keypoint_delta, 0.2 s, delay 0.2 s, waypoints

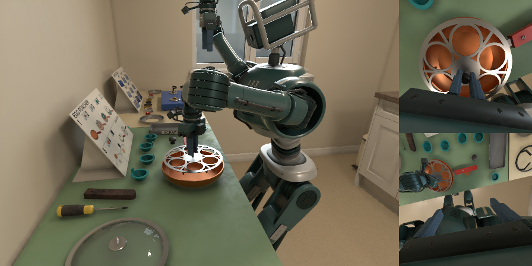R 31 54 1021, 0 100 0, -14 0 99, 110. L -26 411 815, 0 100 0, 57 0 82, 17. Base. Camera 514, 0 38 92, 100 0 0

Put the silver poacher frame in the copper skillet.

R500500500 L499507500490500486509500514 B500500500
